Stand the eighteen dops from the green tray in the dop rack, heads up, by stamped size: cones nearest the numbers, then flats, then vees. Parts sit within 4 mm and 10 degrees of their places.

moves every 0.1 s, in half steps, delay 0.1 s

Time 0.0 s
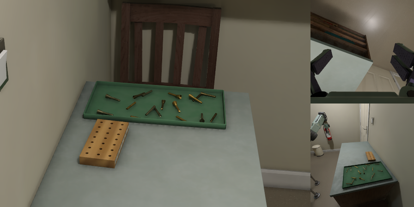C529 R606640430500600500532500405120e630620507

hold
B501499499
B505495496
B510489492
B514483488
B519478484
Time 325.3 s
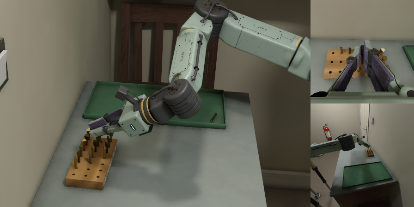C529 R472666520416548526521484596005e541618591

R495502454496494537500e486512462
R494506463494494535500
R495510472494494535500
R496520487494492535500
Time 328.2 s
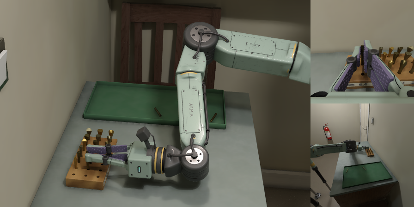C529 R471677511401506515515501599005e537631582

R502510500
R500504500
hold
hold
R500506500
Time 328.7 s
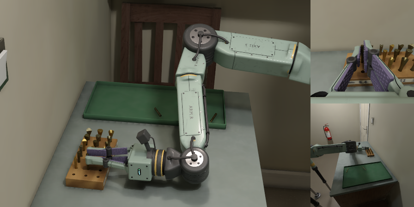C529 R471678511401506515515501599005e537632582

R500510498
hold
hold
hold
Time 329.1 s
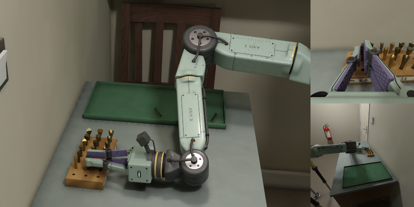C529 R471679511401506515515501599005e536633581

hold
hold
R500500498
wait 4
R500500500500500500514
R500500500500500500504
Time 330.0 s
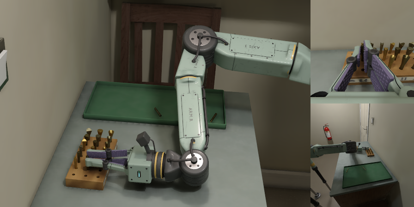C529 R471679511401506515515501599006e536633581

hold
hold
hold
hold
R506498499
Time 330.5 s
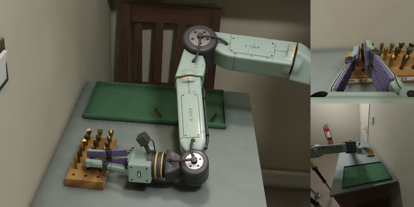C529 R471679511401506515515501599010e536633581

R518496497
R526484496e500486500
R525466494e502474500
R517464495
